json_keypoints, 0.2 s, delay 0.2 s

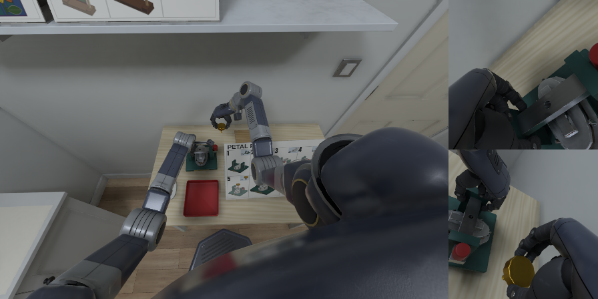R 575 -262 191, 0 0 -100, 65 76 0, 33, tips 14 23 124, 24 71 125, 6 72 125, -11 43 56, -22 41 51. L 574 -93 91, -1 12 -99, -92 39 6, 22, tips 15 -21 124, 15 -73 125, 6 -43 74, -10 -40 66, -22 -39 60. Base. Head -27 57. Camera 98 -34 788, 49 -25 -84, -46 -89 0
{"right": {"points": [574.4, -262.6, 311.0, 557.2, -282.5, 190.9, 591.9, -242.2, 191.1], "thumb": [14.3, 22.9, 124.1], "index": [23.7, 70.7, 125.3], "middle": [6.1, 71.5, 125.2], "ring": [-10.5, 43.0, 55.9], "little": [-21.9, 41.5, 51.1]}, "left": {"points": [575.3, -106.5, 210.0, 554.4, -84.4, 92.0, 593.3, -100.9, 89.6], "thumb": [15.2, -20.6, 124.3], "index": [15.0, -72.6, 125.4], "middle": [6.2, -43.3, 74.1], "ring": [-10.0, -39.9, 66.3], "little": [-21.6, -39.0, 59.8]}, "base": [0.0, 0.0, 0.000], "head": [-0.472, 0.989]}

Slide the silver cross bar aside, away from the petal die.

{"right": {"points": [574.0, -262.5, 311.5, 561.8, -276.8, 191.4, 586.7, -247.9, 191.5], "thumb": [18.0, 53.1, 113.9], "index": [22.4, 55.8, 121.4], "middle": [5.8, 56.1, 119.6], "ring": [-10.7, 43.2, 55.5], "little": [-21.1, 40.6, 52.0]}, "left": {"points": [575.1, -106.4, 210.1, 560.6, -87.0, 91.7, 586.7, -98.0, 90.1], "thumb": [15.3, -28.2, 123.3], "index": [16.1, -64.0, 124.4], "middle": [6.1, -43.4, 73.7], "ring": [-10.1, -40.4, 66.1], "little": [-21.2, -38.8, 59.5]}, "base": [-0.1, 0.0, 0.000]}
